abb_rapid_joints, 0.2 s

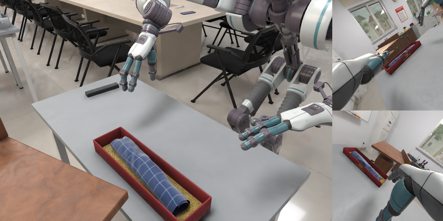R joints 150 45 -113 108 66 -49 59, 829 -113 947, 14 4 -99, 95 29 15, 119, tips 21 -14 151, 30 128 154, 6 130 154. L joints 6 113 13 115 47 -10 58, 757 379 892, 35 -14 -93, -86 35 -38, 35, tips 73 -128 92, 38 -177 120, 6 -189 126. Torso joints 280. Base. Camera 1303 580 1363, -54 -64 -55, -76 65 -2
T_ROB_R: MoveAbsJ [149.9,45.3,-113.0,108.0,65.7,-49.1,58.9], vmax, fine, tool0;
T_ROB_R: g_MoveTo 119.0;
T_ROB_R: Set_thumb [21.0,-14.0,151.5];
T_ROB_R: Set_index [30.3,127.9,154.2];
T_ROB_R: Set_middle [5.6,130.4,154.4];
T_ROB_L: MoveAbsJ [6.2,112.9,12.5,115.3,46.9,-9.9,58.4], vmax, fine, tool0;
T_ROB_L: g_MoveTo 34.7;
T_ROB_L: Set_thumb [72.6,-128.1,91.7];
T_ROB_L: Set_index [37.7,-177.0,119.9];
T_ROB_L: Set_middle [6.5,-189.4,125.6];
Set_torso [280.1];
Set_base [0.0,0.0,0.0];

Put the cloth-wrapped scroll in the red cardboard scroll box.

T_ROB_R: MoveAbsJ [150.3,49.9,-112.9,111.0,66.2,-48.0,54.9], vmax, fine, tool0;
T_ROB_R: Set_thumb [21.0,-14.2,151.4];
T_ROB_R: Set_index [30.3,129.4,154.0];
T_ROB_R: Set_middle [5.6,130.6,154.4];
T_ROB_L: MoveAbsJ [6.2,113.0,12.6,115.2,46.9,-10.0,58.4], vmax, fine, tool0;
T_ROB_L: g_MoveTo 34.5;
T_ROB_L: Set_thumb [72.2,-128.3,91.7];
T_ROB_L: Set_index [37.6,-176.2,120.6];
T_ROB_L: Set_middle [6.5,-189.1,126.1];
Set_base [0.1,0.1,0.0];
